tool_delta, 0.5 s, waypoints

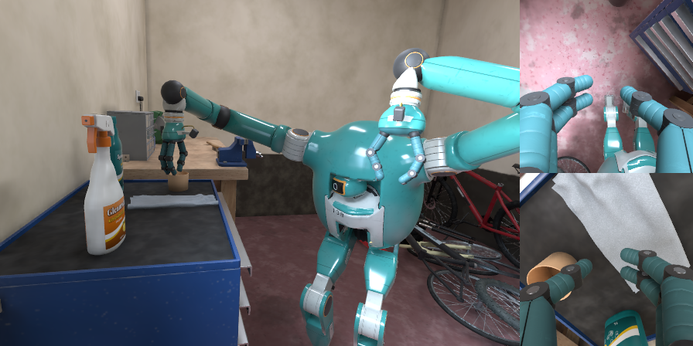R -261 190 925, 1 100 2, -30 2 -95, 31, tips 0 -25 145, 12 23 147, -12 23 147. L 290 119 619, -12 98 -18, -83 0 56, 30, tips 0 24 145, 12 -23 147, -12 -23 147. Camera 289, 1 20 98, 100 -5 0

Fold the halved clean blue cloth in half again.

R461554504499501565501t500500500i500500500m500500500 L500500500500500500499t500500501i500500500m500500500
